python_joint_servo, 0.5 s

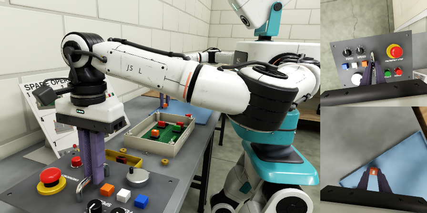R joints 90 70 -96 94 -91 83 -99, 457 -421 34, 0 0 -100, -83 -55 0, 27. L joints 88 60 -76 72 85 -102 86, 516 459 127, 0 0 -100, 97 -26 0, 12. Torso joints 355. Base. Camera 336 829 407, 11 -95 -30, -99 -13 3
right.servo_j([1.567, 1.217, -1.682, 1.638, -1.581, 1.456, -1.733])
right.gripper.move(0.027)
left.servo_j([1.537, 1.039, -1.324, 1.250, 1.487, -1.774, 1.508])
left.gripper.move(0.012)
torso.move(0.355)
base.move(0.000, 0.000, 0.000)

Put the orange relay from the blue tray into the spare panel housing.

right.servo_j([1.707, 1.168, -1.643, 1.703, -1.513, 1.618, -1.548])
right.gripper.move(0.000)
left.servo_j([1.541, 1.038, -1.323, 1.249, 1.487, -1.780, 1.508])
left.gripper.move(0.000)
